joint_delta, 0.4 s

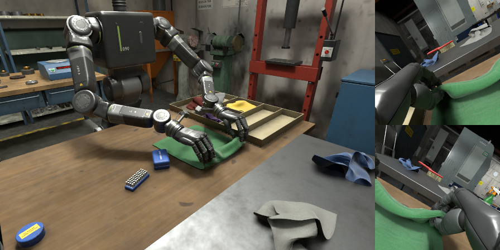R joints 33 17 -48 70 -29 -28 78, 640 -96 844, 56 18 -81, 82 0 57, 0, tips 17 40 124, 28 53 126, 3 54 125, -12 47 122, -27 49 109. L joints 44 22 -71 68 -31 -35 101, 644 89 843, 57 -17 -81, -82 0 -58, 2, tips 17 -43 122, 22 -61 126, 2 -60 127, -13 -52 123, -28 -53 110. Torso joints 370. Base. Camera 1051 -616 1272, -64 64 -42, 71 70 -2

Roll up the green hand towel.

R411456597497221562644500t503528487i491482492m501491495r500501499l500500500 L432491537498291489626498t501477489i498519492m502512494r500502499l500500500
